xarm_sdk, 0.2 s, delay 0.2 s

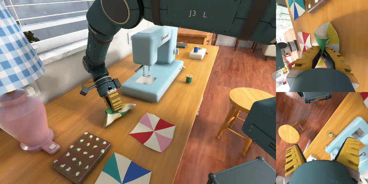R 464 21 314, 0 0 -100, 0 100 0, 87. L 439 482 40, -62 -25 -74, 69 28 -67, 1. Camera -21 513 402, 81 -21 -54, -28 -96 -4
right.set_servo_cartesian([464.3, 20.9, 313.8, 180.0, 0.1, -180.0])
right.set_gripper_position(848)
left.set_servo_cartesian([439.1, 482.2, 39.8, -138.1, 0.2, 112.2])
left.set_gripper_position(9)

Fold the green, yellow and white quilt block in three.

right.set_servo_cartesian([464.3, 21.0, 313.8, 180.0, 0.0, -180.0])
left.set_servo_cartesian([452.7, 487.1, 32.5, -128.4, -0.2, 111.9])
